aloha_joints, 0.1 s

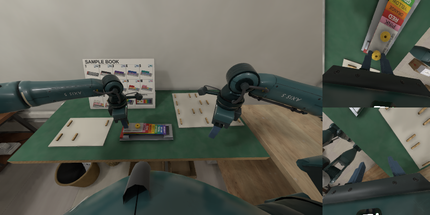R joints 74 68 -67 133 -89 100 11, 327 -253 1027, 0 0 -100, 80 -60 0, 66. L joints 94 30 -102 98 -88 79 161, 458 104 961, 0 0 -100, -100 -6 0, 24. Torso joints 437. Base. Camera 111 -13 1370, 72 -11 -68, -16 -99 0
[1.635, 0.530, -1.786, 1.718, -1.543, 1.383, 2.814, 0.22, 1.286, 1.189, -1.162, 2.323, -1.547, 1.746, 0.184, 0.60, 0.437, 0.000, 0.000, 0.000]

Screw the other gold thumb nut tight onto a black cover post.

[1.630, 0.532, -1.789, 1.719, -1.549, 1.379, 2.814, 0.00, 1.286, 1.189, -1.162, 2.323, -1.547, 1.746, 0.184, 0.60, 0.437, 0.000, 0.000, 0.000]
